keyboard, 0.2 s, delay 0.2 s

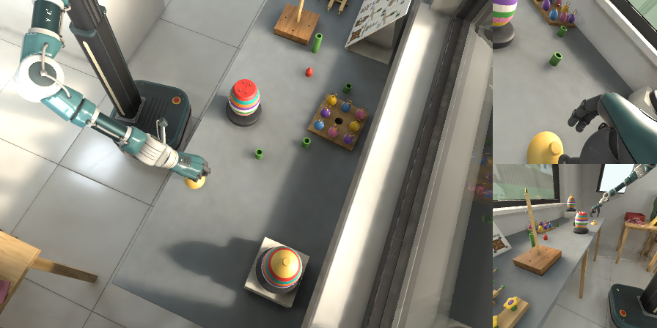R -132 1174 450, 0 100 1, 100 0 -5, 40, tips 15 19 125, 24 74 125, 6 74 126, -10 40 66, -21 39 59. Base. Camera 2061, 3 93 38, 100 -4 0

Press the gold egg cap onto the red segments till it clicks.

> a1 f5
